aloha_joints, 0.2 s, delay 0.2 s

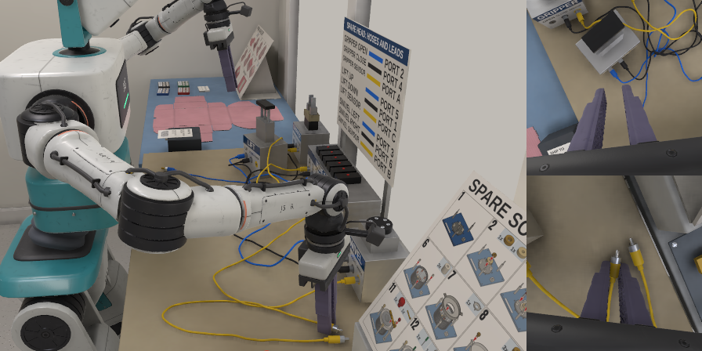R joints 87 59 -100 91 84 -76 69, 501 -370 854, 6 -5 -100, -58 -81 0, 13. L joints 91 72 -59 113 99 -109 29, 405 349 1099, 18 -5 -98, -24 -97 0, 23. Torso joints 366. Base. Camera 270 -1067 1497, 14 89 -43, 99 -15 1
[1.595, 1.263, -1.032, 1.981, 1.723, -1.910, 0.499, 0.18, 1.523, 1.030, -1.753, 1.587, 1.465, -1.320, 1.202, 0.10, 0.366, 0.000, 0.000, 0.000]

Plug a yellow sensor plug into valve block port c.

[1.595, 1.264, -1.032, 1.981, 1.723, -1.910, 0.499, 0.18, 1.550, 1.036, -1.735, 1.600, 1.478, -1.361, 1.202, 0.00, 0.366, 0.000, 0.000, 0.000]
